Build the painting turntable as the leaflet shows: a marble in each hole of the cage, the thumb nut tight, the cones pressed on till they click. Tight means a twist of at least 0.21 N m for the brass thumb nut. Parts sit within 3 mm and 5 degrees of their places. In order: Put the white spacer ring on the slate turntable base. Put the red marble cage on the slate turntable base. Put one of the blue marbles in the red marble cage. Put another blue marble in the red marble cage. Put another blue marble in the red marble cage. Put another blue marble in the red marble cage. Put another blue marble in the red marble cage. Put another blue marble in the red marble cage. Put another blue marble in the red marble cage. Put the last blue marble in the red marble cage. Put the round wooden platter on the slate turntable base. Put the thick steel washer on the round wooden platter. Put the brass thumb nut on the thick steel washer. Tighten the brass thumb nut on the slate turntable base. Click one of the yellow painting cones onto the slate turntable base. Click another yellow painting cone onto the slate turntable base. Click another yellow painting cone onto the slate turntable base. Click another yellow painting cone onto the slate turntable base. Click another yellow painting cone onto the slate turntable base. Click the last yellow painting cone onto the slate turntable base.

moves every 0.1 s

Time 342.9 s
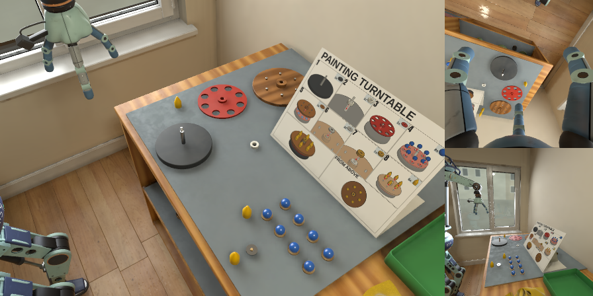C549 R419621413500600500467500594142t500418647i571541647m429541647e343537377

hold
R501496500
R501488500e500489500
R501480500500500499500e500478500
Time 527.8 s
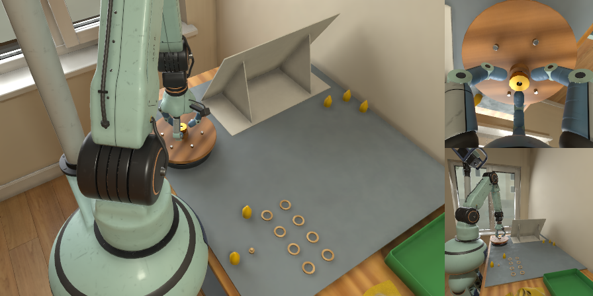C549 R465689431499600500409499458042t500472633i525514632m475515632e465545401

R500500500500445500500
R500500500501446500500
R500500500501450500500
R500500500500468500500
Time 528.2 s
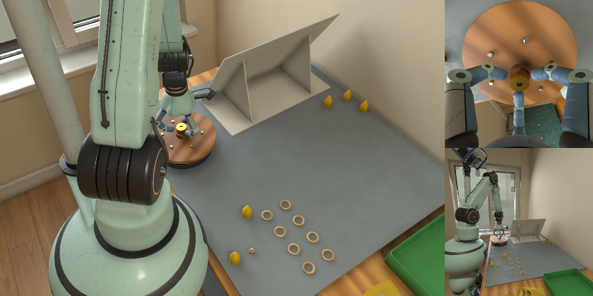C549 R465689431500600500473500404042t500472633i525514632m475515632e465545401

hold
hold
Rt500506500i496498501m504498501
hold
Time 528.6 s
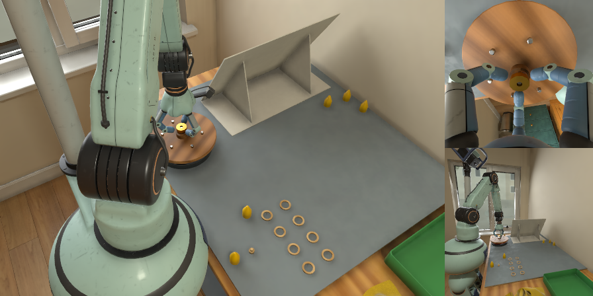C549 R465689431500600500476500403037t500475633i524513633m477514633e465545401

Ri496498500m504497500
Rt500503500i495497500m505497500
Ri495497500m505497500
Rt500503500m505497500
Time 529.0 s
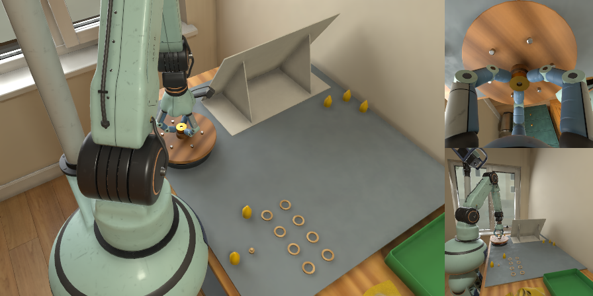C549 R465689431500600500476500403028t500479633i519511633m481511633e465545401

R500500500500503500500t500501500i500500499m500500499
R500500500500522500500t500504496i491495494m508495494
R500500500500543500500t500510493i484491489m516491489
R500500500500553500500t500510493i483491488m517490488
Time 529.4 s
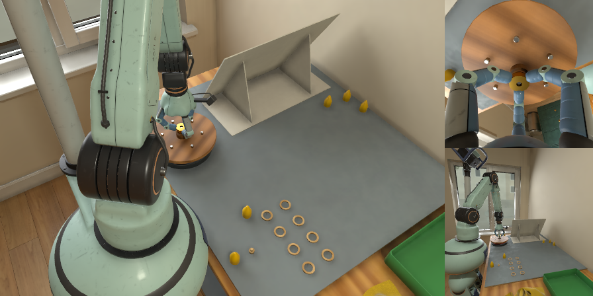C549 R465689431499600500438500421025t500480632i518510632m483510632e465545401

R501499500500555500500t500511493i482491487m517490487
R500499500500555500500t500512492i480490486m518489486
R500499500500555500500t500513492i480490485m519489485
R500499500500556500500
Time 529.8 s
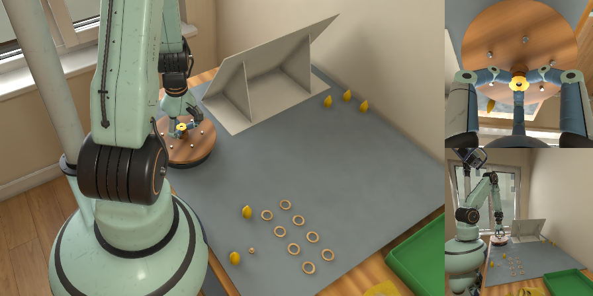C549 R465689431500600501400500493024t500480632i518509632m483510632e465545401

R500499501499554500500
R500499500499554500500
R500499500500554500500
R500499500500555500500
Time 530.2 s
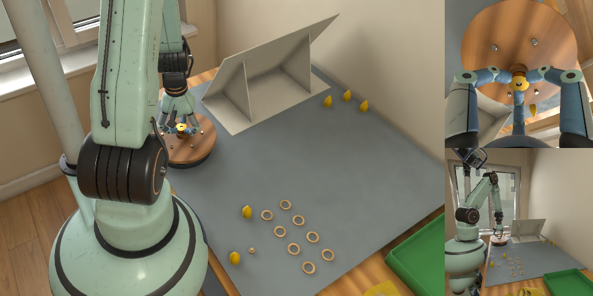C549 R465689431500600500426500568024t500480632i518509632m483510632e465545401

R500499500500555500500
R500499500500555500500
R500499500500554500500
R500499500500554500500
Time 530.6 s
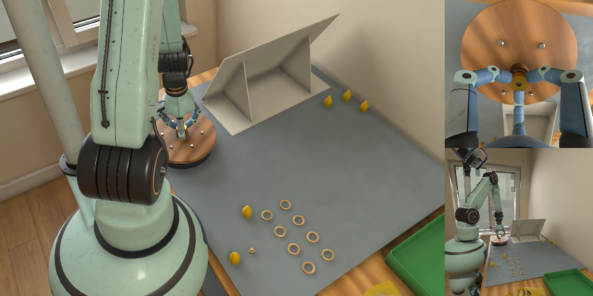C549 R465689431500600500500500600024t500480632i518509632m483510632e465545401

R500500500500555500500
R500500500500554500500
R500499501500554500500
R500499501500554500500
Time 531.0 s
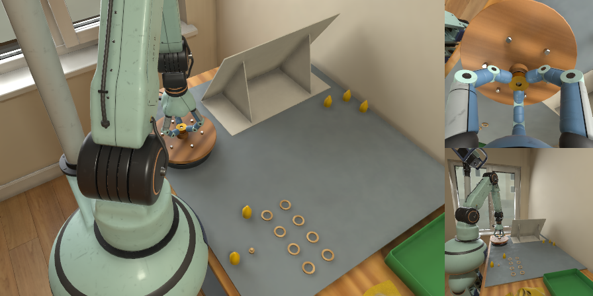C549 R465689431500600500573500568024t500480632i518509632m483509632e465545401

R500499501501554500500
R500499501501554500500
R500499501500555500500
R500499501500554500500
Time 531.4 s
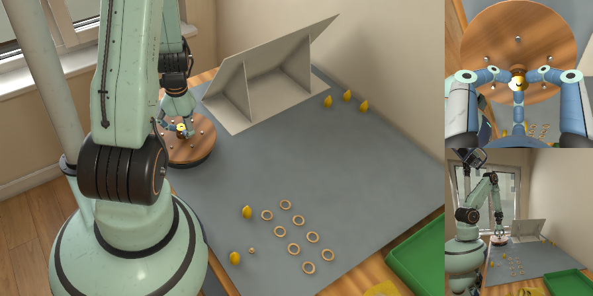C549 R465689431500600500600500493024t500480632i517509632m483509632e465545401

R499499501500554500500
R500499501500555500500
R500499501500555500500
R500499501500555500500
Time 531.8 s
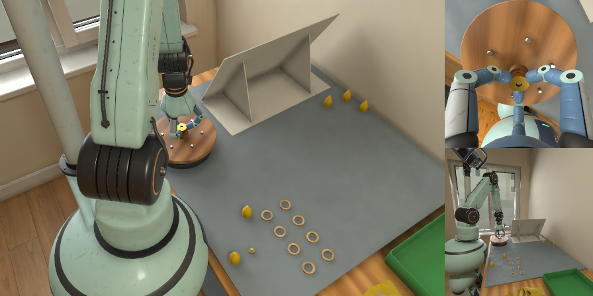C549 R465689431500600500562500421024t500480632i517510632m483510632e465545401

R500499501500551500500
R500499501500530500500
R500499501500511500500
hold
